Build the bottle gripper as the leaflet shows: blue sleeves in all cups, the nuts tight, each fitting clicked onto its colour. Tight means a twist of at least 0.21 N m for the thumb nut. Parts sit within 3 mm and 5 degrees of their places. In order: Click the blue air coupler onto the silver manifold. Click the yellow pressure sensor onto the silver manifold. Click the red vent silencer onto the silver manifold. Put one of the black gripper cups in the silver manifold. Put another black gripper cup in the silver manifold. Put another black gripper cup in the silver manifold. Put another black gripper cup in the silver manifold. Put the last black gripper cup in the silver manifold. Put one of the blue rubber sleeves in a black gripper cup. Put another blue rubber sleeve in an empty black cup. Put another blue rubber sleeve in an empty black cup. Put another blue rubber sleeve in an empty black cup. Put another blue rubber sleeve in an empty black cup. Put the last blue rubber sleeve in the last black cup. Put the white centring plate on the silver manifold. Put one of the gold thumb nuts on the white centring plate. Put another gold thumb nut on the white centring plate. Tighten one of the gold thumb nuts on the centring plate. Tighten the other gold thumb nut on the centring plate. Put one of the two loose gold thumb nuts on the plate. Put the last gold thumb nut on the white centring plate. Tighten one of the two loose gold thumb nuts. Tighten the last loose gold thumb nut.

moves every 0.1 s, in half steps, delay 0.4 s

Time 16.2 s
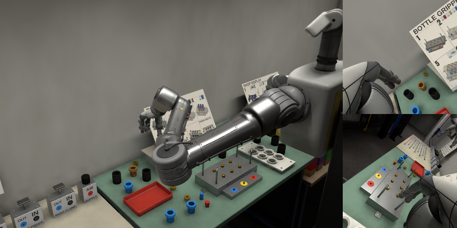C525 R620701643500600500424500435104t509490633i526612635m506613635r489543571e722634648 L478671559500600500565500424104t509510633i526388635m507387635r489457572e499637452

R490512566500526500500t501509501i500492501m500492500 L550552497500532500500t501491501i500509501m500508500
R486526583500526500500t502510500i500491499m500490500 L562566497502532500500t502490500i500509500m500510500
R484536593502526500500t502509499m500489500 L572578497502532500500t502491499m500510500
R482542600502526500500t501509500m500489500 L576582497500532500500t501491500m500511500
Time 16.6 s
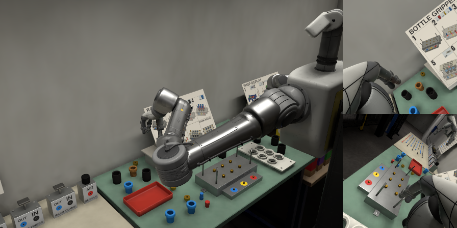C525 R619701647500600500419500441102t509493634i526609636m506611635r489543571e722634648 L482674559500600499557499418101t509507634i526391636m507389635r489457572e500638450

R482544600502528502500t501509500i500498499m500489500 L576582497500532500500t501491500i500502498m500511500
R482546600502528502500t502510500i500494500m500489500 L576582495502532498500t502490500i500506499m500511500
R484546597502526500500t502510500i500490500m500489500 L576582495502532498500t502490500i500509500m500511500
R484546597502526500500t502510500i500489500m500489500 L574584495500532500500t502490500i500510500m500511500
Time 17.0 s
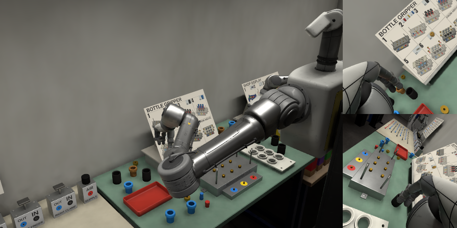C525 R616708667500600499409500458078t511505634i526600635m506598635r489543571e716639649 L496690559499600500536500407078t511495634i526400636m506402635r489457572e505646446

R484548597504526499500t502510500i500489500m500489500 L574584497500532500500t502490500i500511500m500511500
R482548598504526499500t501509500i500489500m500495500 L574584497502532498500t501491500i500511500m500505500
R482548594504528499500t501507500i500489500m500495500 L572582495502532498500t501493500i500511500m500505500
R483548589504528499500t500502500i500495500m500497500 L568578496500530500500t500498500i500505500m500504500
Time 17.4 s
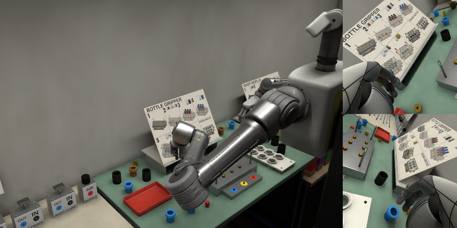C525 R612719689500600498403500477054t513517634i526590635m506584635r489543571e706647651 L512709558499600500513500401054t513483634i526409636m506416635r489457572e511656445

R487542573504526499500t500502500i500495500 L556568496500532500500t500498500i500505500
R490534554504524499500t500502500i500499500 L540552496502530498500i500502500r500500499
R494518529504516499500t501509498i499495499m500495498r500500498 L520528497502518498500t501491498i500505499m500504498r500500497
Rt500501500i500499500m500499500r501500500 Lt500499500i500502500m501500500r501500500
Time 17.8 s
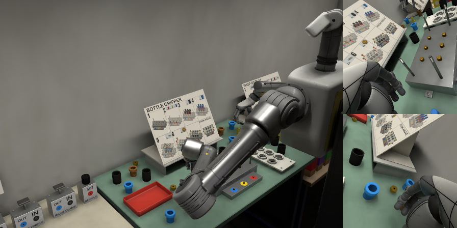C525 R608730709500600499400500497035t514526634i526577635m506576635r489543571e690654653 L528727558500600500489500401035t514474634i526422635m506424635r489457572e516664446

Rt500504500i500497500m500498500 L502498498500500500500r500500501
Rt499496501i501501501m500502501r500500501 Lm500498501
hold
Ri500501500
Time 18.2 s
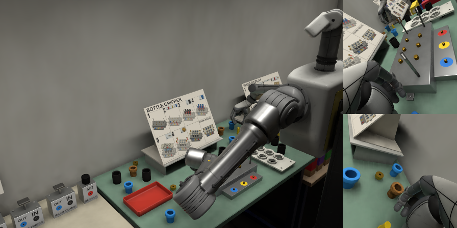C525 R606735717500600499400500508026t515531633i525574635m506572634r489543570e683656653 L533735558500600500475500403026t515469633i526426635m507427634r489457570e516665449

hold
R500498498
L501496496
hold
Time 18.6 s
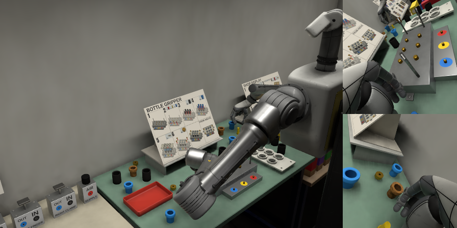C525 R606734717500600500400500508031t515527634i526574636m506574635r489543571e683656653 L533734558500600500475500403031t515473634i526426635m507426635r489457572e516665449

hold
hold
R500498498 L500524498
L500548498
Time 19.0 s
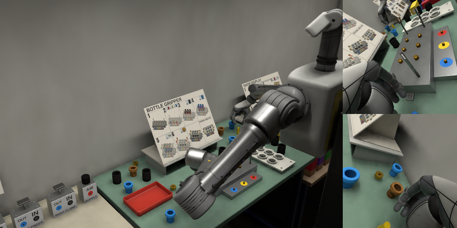C525 R606734717500600500400500508031t515527634i526574635m506574635r489543571e683656653 L533734558500600500475500403031t515473634i526426635m507426635r489457572e516665448

L502556498
L501552496
L501540496
L502526498
L502512498
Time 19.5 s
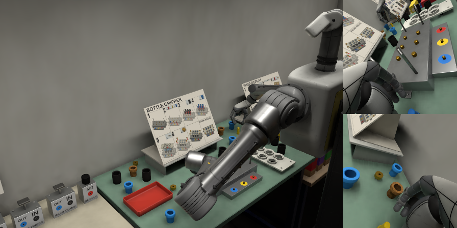C525 R606735717500600500400500508031t515527634i526574635m506574635r489543571e683656653 L533741558501600500475500403031t515473634i526426635m507426635r489457572e518669449

hold
hold
Lt500498500i500502500m500502500
Lt501495500i500505500m500505500
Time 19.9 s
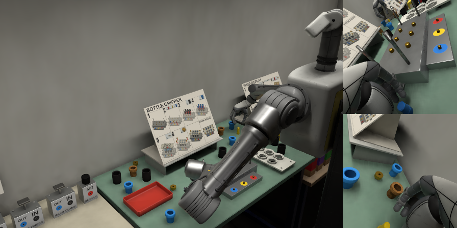C525 R606735717500600500400500508031t515527634i526574635m506574635r489543571e683656653 L533749557500600500475500403031t515473634i526426635m507426635r489457572e520671450

Li500505500
Lt501496500i500505500m500505500
Lt501497500i500505500m500505500
Lt500497500i500505500m500505500
Lt501497500i500505500m500505500
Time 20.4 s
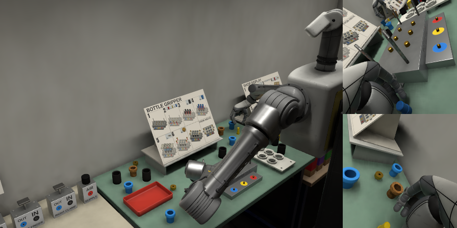C525 R606735717500600500400500508031t515527634i526574635m506574635r489543571e683656653 L533749557500600500475500403023t515469634i526430636m507430635r489457572e520671450

Lt501496500i500505500m500505500
hold
Lt500499499i500501499m500501499
L500500498t500495498i499502499m500502498r500500498
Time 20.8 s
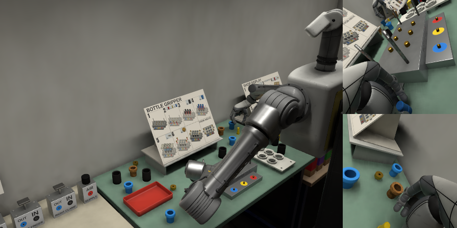C525 R606735717500600500400500508031t515527634i526574635m506574635r489543571e683656653 L533749557500600500475500403014t516466634i526436636m507435635r489457572e520671450

Lt501490497i499504498m500504497r500500497
L502496500t501489497m500505498r500500497
L502486500t500493498m500504499r500500497
L502472498t500494498r500500497
